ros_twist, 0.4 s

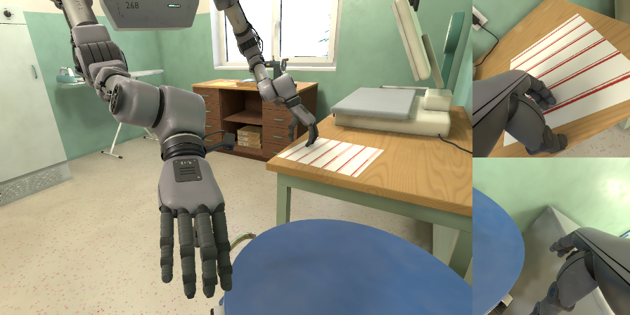R 733 -115 873, 22 -13 -97, 97 -11 23, 96, tips 15 -12 123, 26 105 124, 5 106 125, -16 106 122, -40 102 103. L 212 464 779, -12 -8 -99, -83 -54 14, 50, tips 15 -14 125, 23 -79 125, 5 -79 125, -14 -80 122, -35 -80 110. Base. Camera 1012 -196 1136, -83 40 -38, 44 90 -4

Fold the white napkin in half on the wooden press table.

right_twist: {linear: {x: 0.000, y: 0.000, z: 0.000}, angular: {x: 0.00, y: 0.00, z: 0.00}}
right_gripper: {position: 0.096}
right_thumb: {thumb_x: 0.000, thumb_y: 0.000, thumb_z: 0.000}
right_index: {index_x: 0.000, index_y: 0.000, index_z: 0.000}
right_middle: {middle_x: 0.000, middle_y: 0.000, middle_z: 0.000}
right_ring: {ring_x: 0.000, ring_y: 0.000, ring_z: 0.000}
right_little: {little_x: 0.000, little_y: 0.000, little_z: 0.000}
left_twist: {linear: {x: -0.019, y: -0.014, z: 0.002}, angular: {x: 0.01, y: -0.01, z: 0.03}}
left_gripper: {position: 0.050}
left_thumb: {thumb_x: 0.000, thumb_y: 0.000, thumb_z: 0.000}
left_index: {index_x: 0.000, index_y: 0.000, index_z: 0.000}
left_middle: {middle_x: 0.000, middle_y: 0.000, middle_z: 0.000}
left_ring: {ring_x: 0.000, ring_y: 0.000, ring_z: 0.000}
left_little: {little_x: 0.000, little_y: 0.000, little_z: 0.000}
cmd_vel: {linear: {x: 0.000, y: 0.000}, angular: {z: 0.000}}
